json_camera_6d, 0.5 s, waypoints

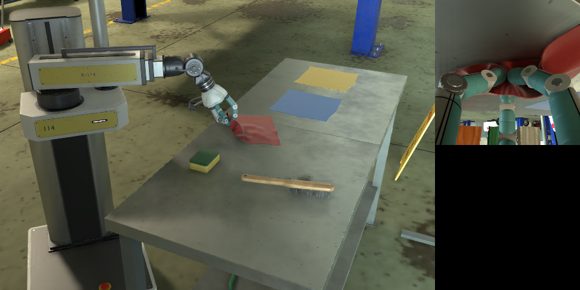R 45 -89 1724, 52 75 41, 43 -65 63, 5, tips 0 -11 145, 9 4 144, -9 5 144. Camera 792, 0 -88 -48
{"arm": {"position": [0.045, -0.089, 1.724], "rotation": [-0.738, 0.145, 0.659, 0.434, -0.646, 0.628], "gripper": 0.005, "thumb": [0.000, -0.011, 0.145], "index": [0.009, 0.004, 0.144], "middle": [-0.009, 0.005, 0.144]}}

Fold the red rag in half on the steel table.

{"arm": {"position": [0.032, -0.086, 1.724], "rotation": [-0.740, 0.160, 0.654, 0.462, -0.586, 0.666], "gripper": 0.000, "thumb": [0.000, -0.010, 0.144], "index": [0.008, 0.004, 0.144], "middle": [-0.006, 0.003, 0.143]}}
